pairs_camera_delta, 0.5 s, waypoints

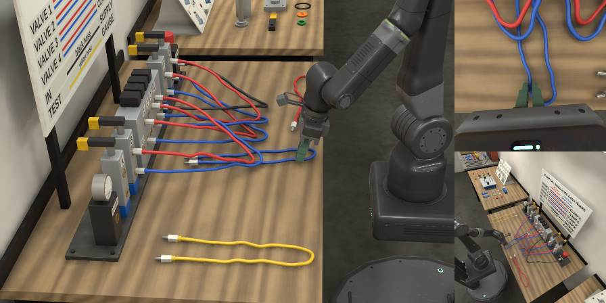R 189 11 1820, -21 81 55, 7 -54 84, 7. Base. Camera 1025, -5 -84 -54

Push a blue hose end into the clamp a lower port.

position x=+6 y=-57 z=-78 rotation rx=-0.2 ry=+11.2 rz=-0.4 grip=-7 | base forward=+0 left=+0 turn_left=+0.0
